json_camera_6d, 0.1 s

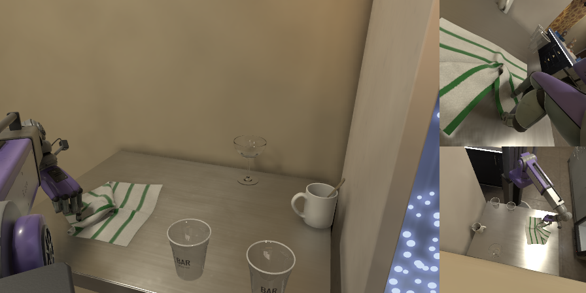R -391 177 886, -5 92 40, 86 24 -44, 17, tips 15 22 122, 15 73 123, 6 36 87, -9 32 78, -18 32 70. Camera 526, 2 -92 -38
{"arm": {"position": [-0.391, 0.177, 0.886], "rotation": [0.500, -0.320, 0.804, 0.864, 0.243, -0.441], "gripper": 0.017, "thumb": [0.015, 0.022, 0.122], "index": [0.015, 0.073, 0.123], "middle": [0.006, 0.036, 0.087], "ring": [-0.009, 0.032, 0.078], "little": [-0.018, 0.032, 0.070]}}

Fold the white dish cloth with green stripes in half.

{"arm": {"position": [-0.391, 0.180, 0.886], "rotation": [0.500, -0.320, 0.805, 0.864, 0.243, -0.440], "gripper": 0.017, "thumb": [0.015, 0.022, 0.122], "index": [0.015, 0.073, 0.123], "middle": [0.007, 0.036, 0.087], "ring": [-0.009, 0.031, 0.077], "little": [-0.018, 0.033, 0.071]}}
